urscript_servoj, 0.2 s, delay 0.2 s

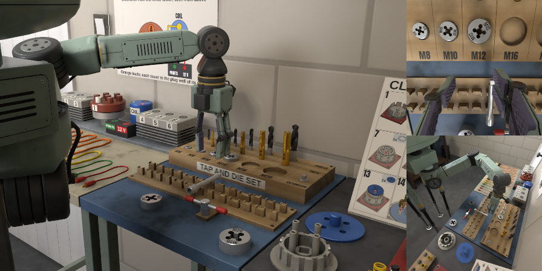R joints -59 108 81 100 71 95 -44, 717 52 89, 1 0 -100, 1 -100 0, 57. Torso joints 618. Base. Camera -40 -521 416, 75 59 -30, 62 -78 1
servoj([-1.0267, 1.8835, 1.4213, 1.7485, 1.2447, 1.6510, -0.7666])
rq_move(135)
set_torso([0.618])
set_base([0.000, 0.000, 0.0000])

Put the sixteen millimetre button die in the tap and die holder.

servoj([-1.2425, 1.8797, 1.3093, 2.0475, 1.1771, 1.6505, -0.8690])
set_base([0.000, 0.000, 0.0003])
